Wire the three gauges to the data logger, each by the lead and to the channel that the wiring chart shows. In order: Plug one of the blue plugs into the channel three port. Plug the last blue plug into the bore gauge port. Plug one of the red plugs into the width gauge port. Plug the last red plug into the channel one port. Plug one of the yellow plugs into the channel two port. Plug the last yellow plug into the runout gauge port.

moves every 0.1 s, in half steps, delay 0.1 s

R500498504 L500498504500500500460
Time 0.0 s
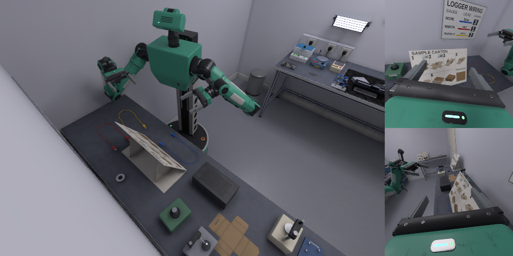C550 R405656462566522428426498433110e345726539 L489663430412525461460501591110e600712480

L492514502500502500460
L480540501500504498460
L470560499502512494460
L464572499504522490468
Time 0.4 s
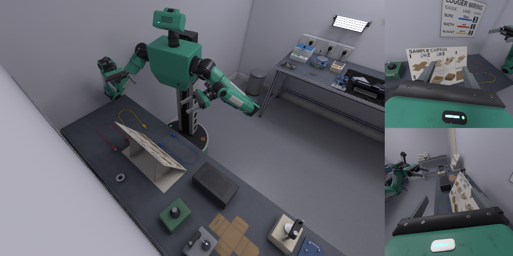C550 R406656462565522428426498433110e345726538 L486670430411526463462501593059e600714482

L464574497504528486500
L464572499502530484500
L466570501503530482500
L466570501503530480500
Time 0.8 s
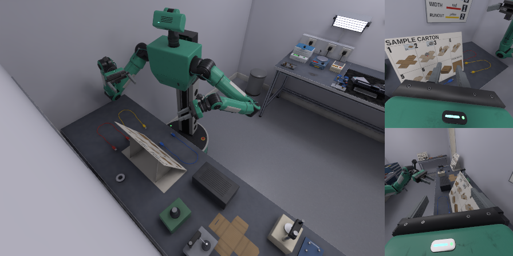C550 R406656462565522428426498433110e345726538 L478686429409537483482501598037e600712479

L466566501501530480500
L466566503501532480500
L464568505501530482500
L464570505499530482500e441532454
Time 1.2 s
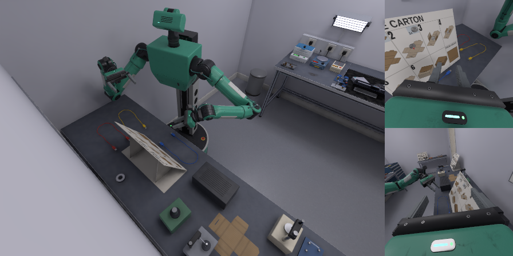C550 R406656462565522428426498433110e345726538 L471702428414550504505501600037e596707468

L464570505497530480500e435538456
L464572505495530480500e433536458
L462576505495528482500e433536464
L460582507495528482500e431536468
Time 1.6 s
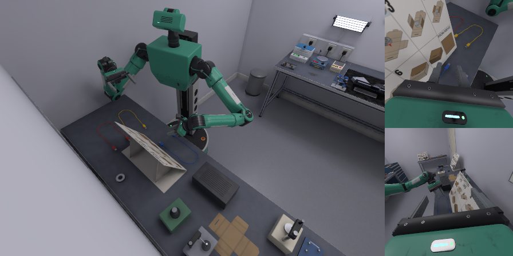C550 R406656462565522428426498433110e345726538 L463719429425562521528500596037e584714459

L462580507494524484500e437532476
L466572509494516490500
L472560511496508494500
L478548511
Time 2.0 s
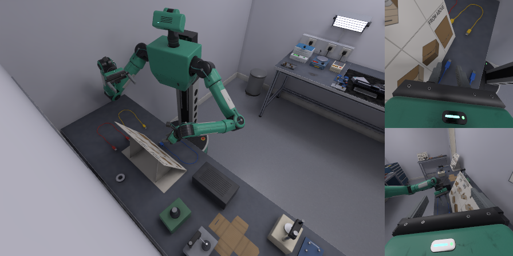C550 R405656462565522428426499433110e345726538 L455736430435570530542500591037e571721454

L486530510
hold
hold
hold
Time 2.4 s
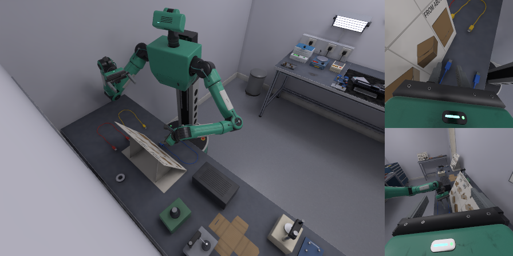C550 R405656462565522428426498433110e345726538 L453742431436571530543500590037e568724455

hold
hold
L500496502
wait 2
L500500504
L496516508
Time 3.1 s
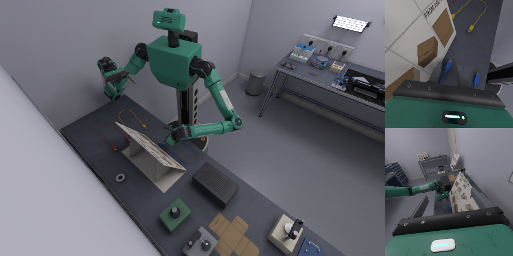C550 R405656462565522428426498433110e345726538 L453741431436571530543500590037e568724455

L492532510
L488540510
L486542512498498500500
L486538512
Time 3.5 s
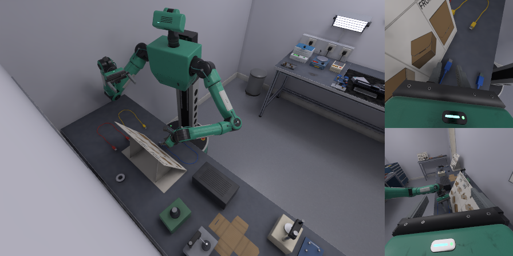C550 R405656462565522428426498433110e345726538 L451749433436571530543500590037e567727456

L486530510
L488524508500500500500
L492518506
L496510504
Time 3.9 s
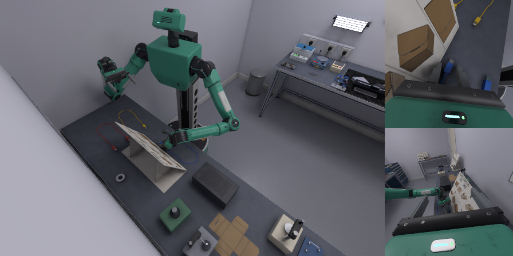C550 R405656462565522428426498433110e345726538 L448755434436571530542500591037e565730458

hold
hold
hold
L500498502500500500463
hold
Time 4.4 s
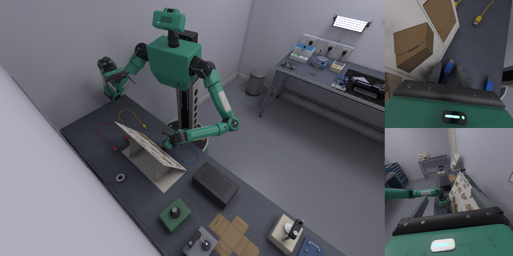C550 R405656462565522428426498433110e345726538 L447756434436571530542500591037e565730459

hold
hold
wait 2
L508470502500498500500
L522444501500496500500
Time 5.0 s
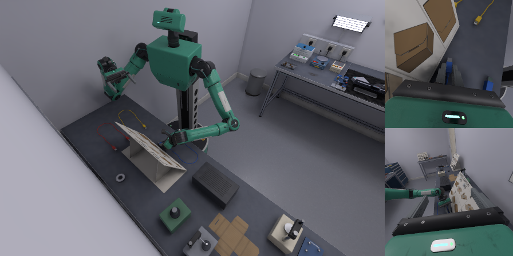C550 R405656462565522428426498433110e345726538 L447756435436571530542500591015e565730459

L550436499500488500500
L574444496500482500500e575460520
L592458489500476500500
L599470481500472500500
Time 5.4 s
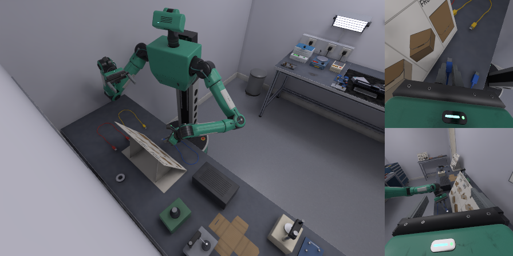C550 R405656462566522428426499433110e345726538 L457744434434571524534500594015e576723460

L601478471500470500500
L597486465500468500500
L587492464502470500500
L579494466500472500500e563392524
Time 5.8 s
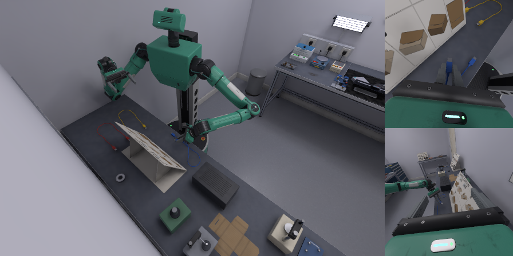C550 R406656462566522428426498433110e345726539 L479739428430571508512500599015e598706470

L571496468500476498500e552384513
L559496472500480498500e536410513
L549498477500482500500e521472527
L549500477500482500500e517524545
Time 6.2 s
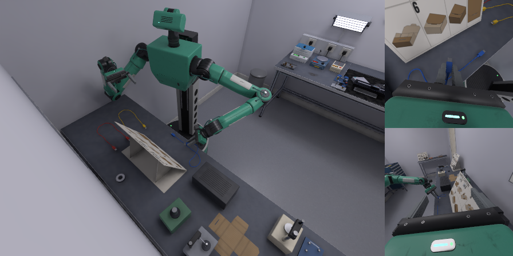C550 R406656462566522428426498433110e345726538 L494738421430571496494500600015e609684475

L559500474500480500500e512554558
L577498464498472498500e512554568
L593502455500466498500
L598504449500464498500
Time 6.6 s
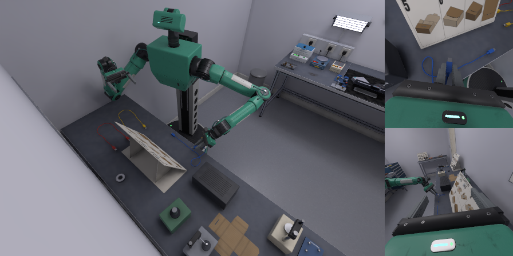C550 R406656462566522428426498433110e345726538 L507738414431571484478500597015e613693488

R498500502 L596506445500464498500
L596508443500462500500
L594512441500462500500e501512526
L590516439500464498500
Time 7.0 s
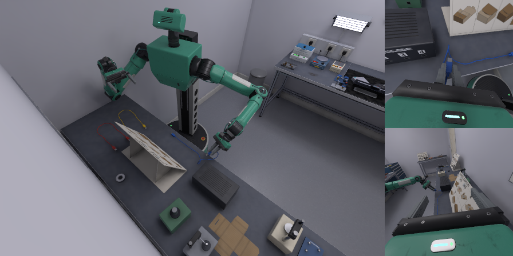C550 R405656462566522428426498433110e345726539 L529740402438571466452500588015e613700500

L578520436500466498500
L554526438498470500500
L528530441498478500500
L501528452500488500500
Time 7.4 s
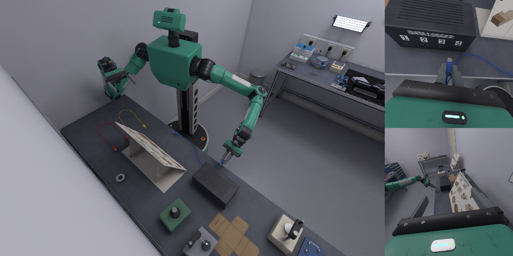C550 R406656462565522428426498433110e345726539 L546744389448571452432500573015e613701500

L485520466
L486510486
L496500498
hold
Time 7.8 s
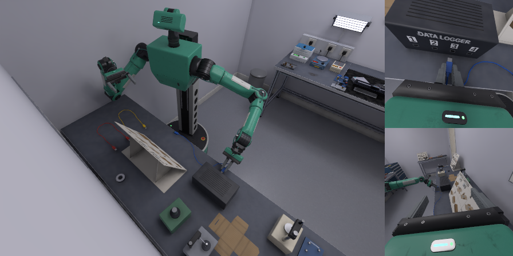C550 R405656461565522428426499433110e345726539 L545750380451571449428500570015e612700493

hold
hold
hold
L496496504
hold
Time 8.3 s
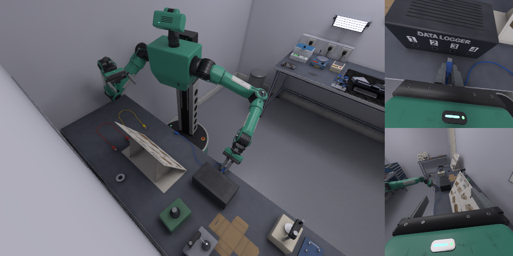C550 R405656462565522428426498433110e345726539 L545750380451571449428500570015e612700493

hold
L500498502500498500500
hold
hold
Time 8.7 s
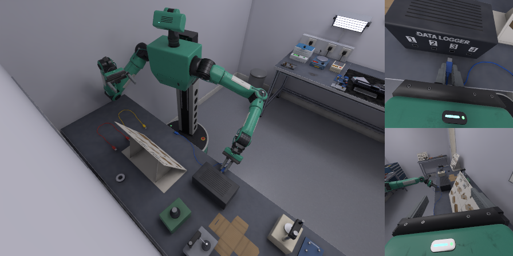C550 R406656462565522428426498433110e345726539 L545750381451571449428500569015e612700493

L494496500
L486496496500498498500
L482496491
L480496491500498498500
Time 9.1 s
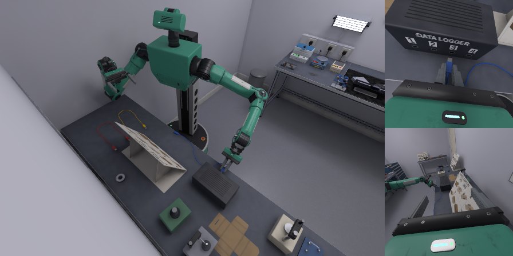C550 R406656462565522428426498433110e345726539 L544749380452571449427500569015e612699491

L484496494e499482476
L488496494e499484480
L490496492
L488496492
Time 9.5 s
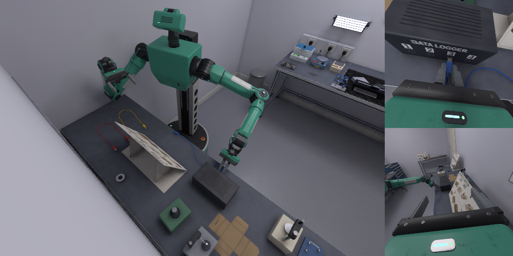C550 R405656462565522428426498433110e345726539 L541749377453572448427501568015e611696487

L488498492
L486498490500500500500
L486498490
L486500490
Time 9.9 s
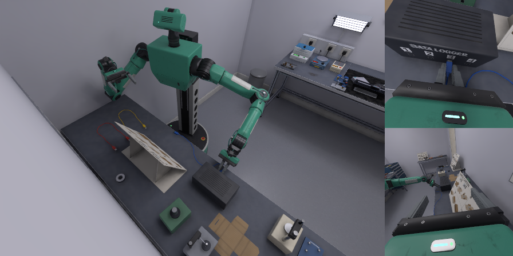C550 R406656462566522428426498433110e345726539 L540749376454572449426501568015e611694484

L488500492
hold
hold
L496500502
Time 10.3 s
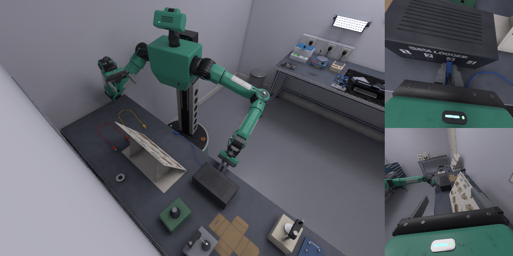C550 R406656462566522428426498433110e345726539 L539749375454573449426501568015e610694482

L502498506
L502498508
hold
hold
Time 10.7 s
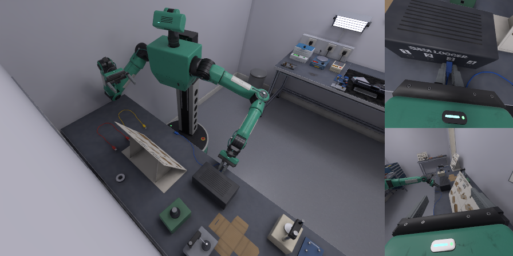C550 R405656461565522428426499433110e345726539 L539749375454572448426501568015e611694484

hold
L500496504500500500500 B500500500
hold
hold
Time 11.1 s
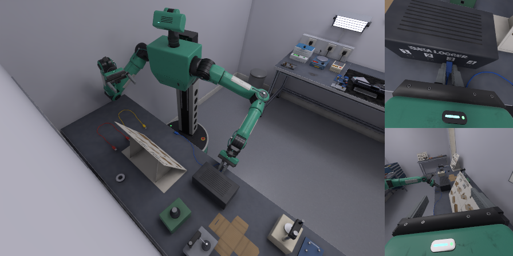C550 R405656462565522427426498433110e345726539 L539749375454572448426501568015e611695484

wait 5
L500496504500500500521
hold
hold
hold
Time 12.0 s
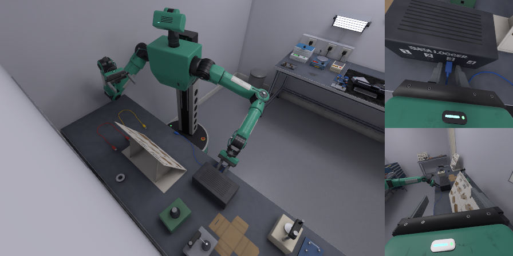C550 R405656462565522427426498433110e345726539 L539749375454572448426501568036e611694484

L500498502
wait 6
R500496504 L500496504
R500490504e500492500 L500488504e500492498
R498478504e502480500 L500476504e498478498
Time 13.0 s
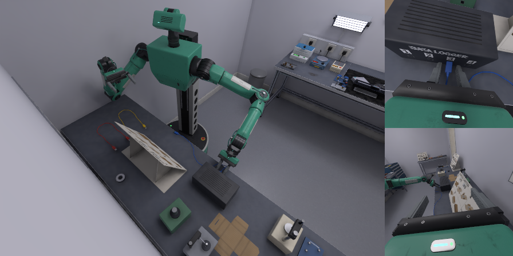C550 R405656462565522428426498433110e345726539 L539749375454572448426501568036e611694484

R498466504e502468500 L500464504e498464496
R500454504e500458496 L500452504e500458496
R500446504e496450492 L500444502e500454496
R498448502e498452494 L500448502e500456496
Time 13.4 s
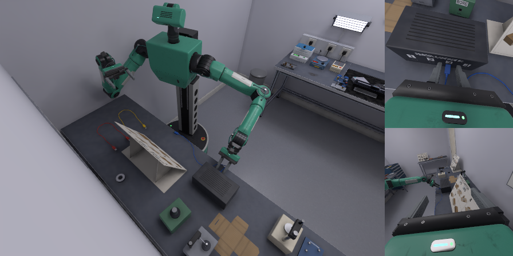C550 R405647462565522427426498433110e345719538 L539740375454572448426501568036e611688484

R498458502e500458500 L500456504e498458496
R500460504e502462502 L498458504e498458496
R500456504e500458500 L498454502e498456496
R500456504e500458500 L500454502e498456496
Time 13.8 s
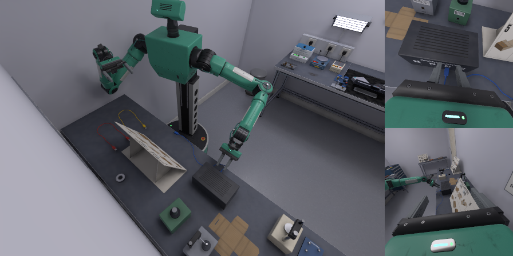C550 R405638462565522428426498433110e345709538 L539731375454572448426501568036e611678484

R498456504e500458498 L500452504e500456496
R498458504e502462498 L500458504e500460496
R498460504e502462500 L500460504e498460496
R500460504e502462502 L500458502e498458496
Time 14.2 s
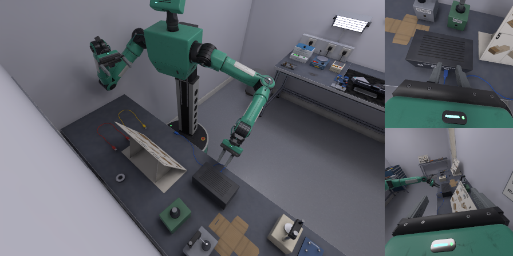C550 R405628462565522428426498433110e344700537 L539722375454572448426501568036e611669484

R500460504e502462502 L500458504e498458496
R500466504e504466506 L500466504e498460496
R500478504e504478508 L498478504e498472496
L498488502
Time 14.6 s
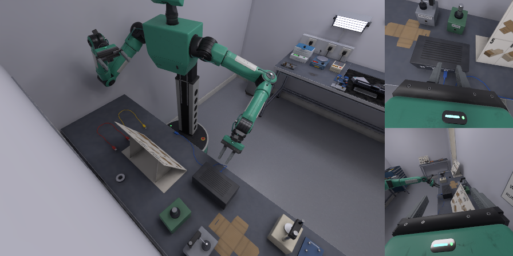C550 R405621462565522428426499433110e345692538 L539714375454572448426501568036e611660484

hold
R498498502
hold
hold
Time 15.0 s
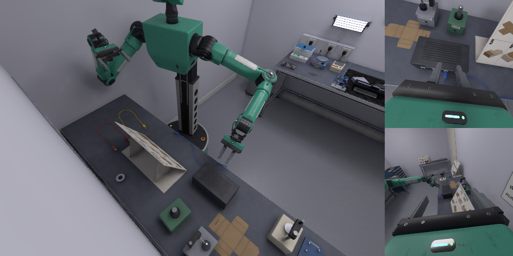C550 R405621461565522428426499433110e345691539 L539714375454572448426501568036e611659484

L483504530500502500500
L462510555500506500500
L448514573500516498500
L440514582502526498500
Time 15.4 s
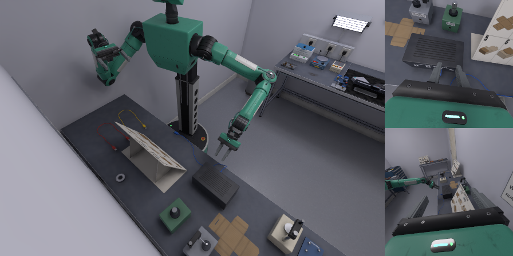C550 R405621462565522428426498433110e345691539 L533716383452572450429501570036e611660487

L440514584502534498500
L442510580502538498500
L446508576502540496500
L448508573502540496500e499480478
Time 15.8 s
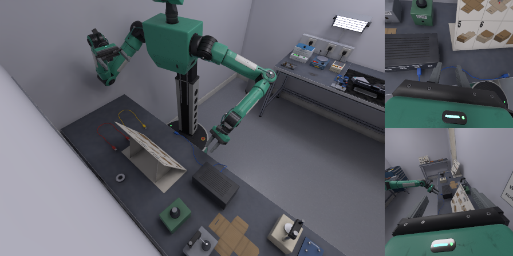C550 R405621462565522428426498433110e345691539 L520719400442574465449501586036e612661489

L448506569502538496500
L448506571502538496500
L450508571502538496500
L452506569500538498500
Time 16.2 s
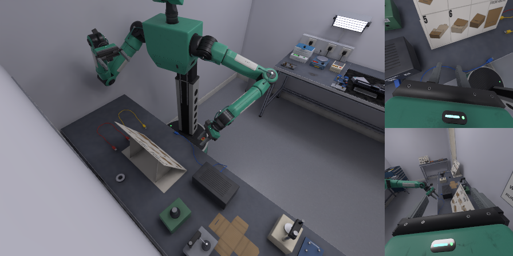C550 R405621461565522427426498433110e345691539 L509722414438577484476501597036e611657485

L452506567500540498500
L450508569500540496500e477536479
L450510567500538496500e472548483
L452510567500538496500e470554485
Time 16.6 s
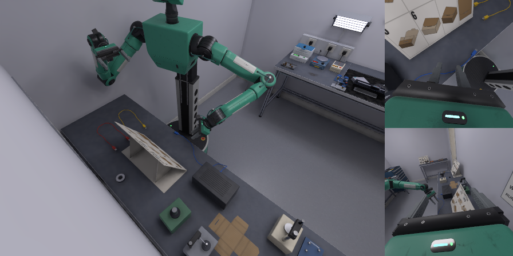C550 R405621461565522427426498433110e345691539 L499724429438578502505501600036e608660480

L452510569500538496500e464558485
L450512569498538496500
L450518569498538496500
L450524567498536496500
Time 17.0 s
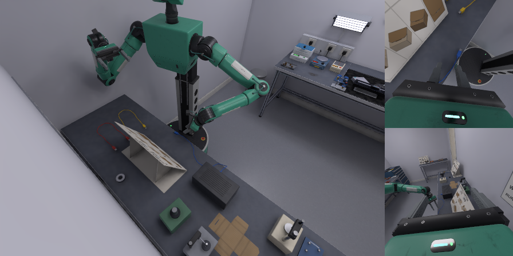C550 R405621462565522427426498433110e345690539 L488727443444580519533500594036e601672477

L452534561498530496500
L457542551500524498500
L467546535500514500500
L477542523500506500500
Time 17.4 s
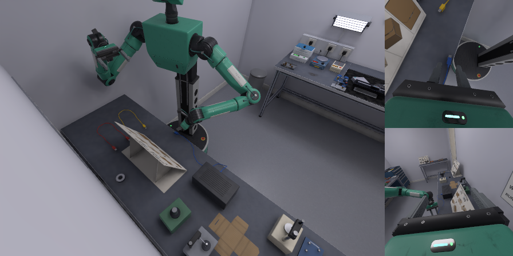C550 R405621462565522427426498433110e345690539 L478736454451582530552500585036e591685474

L492524512
hold
L500498502
hold
L500500502
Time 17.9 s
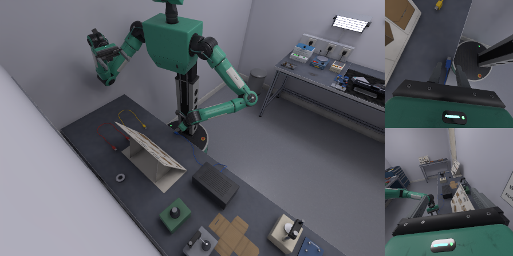C550 R405621462565522427426498433110e345691539 L476741456451582531553500585036e588689475

L498516504
L494534508
L492544510498500500500e484528516
L490544510
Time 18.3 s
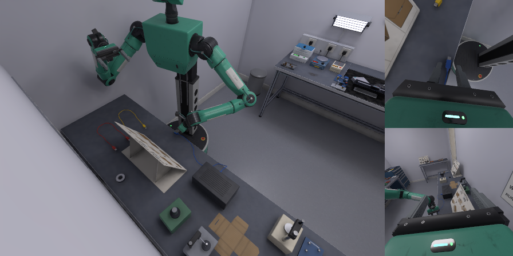C550 R405621462565522427426498433110e345691539 L475746457451582531553500585036e587691476

L490538510
L490532510
L492526508
L492520506
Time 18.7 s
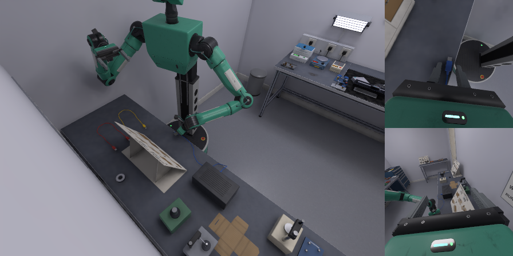C550 R405621462565522427426498433110e345691539 L473754459451582530553500585036e584696479

L496510506
hold
hold
hold
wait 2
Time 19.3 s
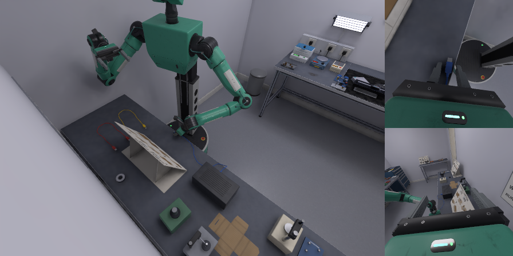C550 R405621462565522428426498433110e345691539 L472756459451582530553501585036e583697480

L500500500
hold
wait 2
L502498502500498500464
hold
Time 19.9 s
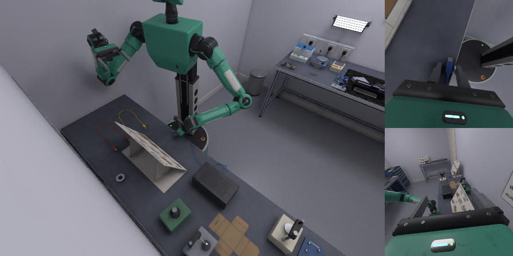C550 R405621462565522428426498433110e345691539 L472756459451582530553500585036e582697480

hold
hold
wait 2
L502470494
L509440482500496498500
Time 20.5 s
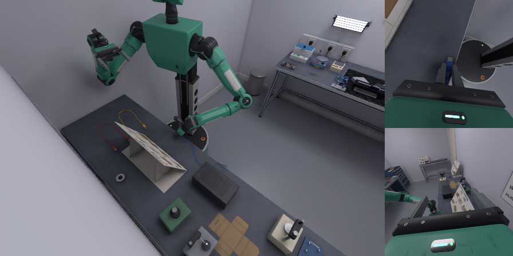C550 R405621462565522428426498433110e345691539 L472756459451582530553500585015e583697480

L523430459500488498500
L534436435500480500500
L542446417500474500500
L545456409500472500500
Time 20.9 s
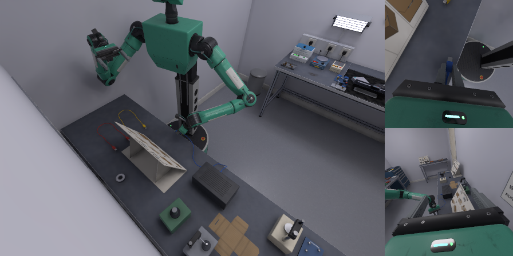C550 R405621462565522428426498433110e345691539 L477743450449582526545500589016e588690476

L545464405500470500500
L545468403498470500500e514474492
L543470401498470498500e508482492
L543472401500470498500
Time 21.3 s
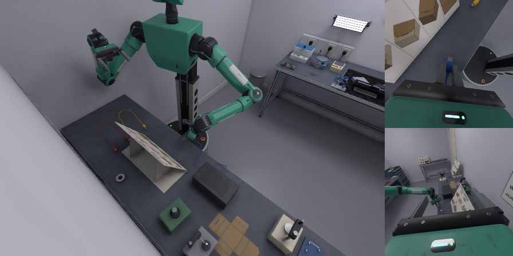C550 R405621462565522428426498433110e345691539 L487735429445583514524500597015e593681474

L541474399500470498500
L535474397500468500500
L531476395498468500500
L527476395498468498500
